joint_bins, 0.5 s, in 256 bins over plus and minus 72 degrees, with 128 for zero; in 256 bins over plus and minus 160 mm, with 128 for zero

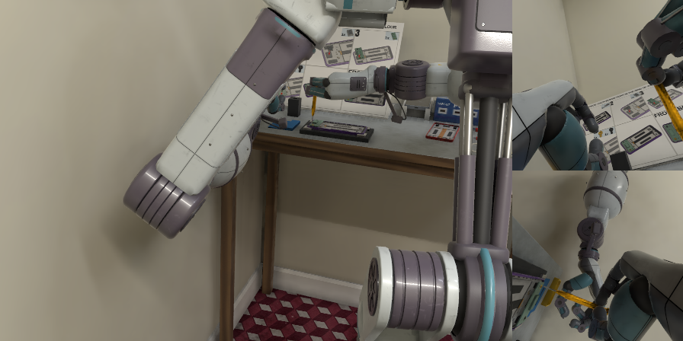R joints 86 28 -93 111 -34 -4 14, 590 263 944, 71 69 -17, -68 73 8, 0, tips 25 46 133, 27 68 135, 9 56 79. L joints 9 33 4 111 21 11 26, 671 354 902, 88 -31 -36, -41 -10 -91, 3, tips 24 -41 133, 27 -75 135, 9 -54 93. Torso joints 462. Base. Camera -817 214 1254, 92 13 -37, 15 -99 3

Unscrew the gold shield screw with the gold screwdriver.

127 129 131 126 127 136 128 0 128 128 128 128 128 128 128 128 128 128 128 128 128 128 128 128 7 128 128 128 128 128 128 128 128 128 128 128 128 128
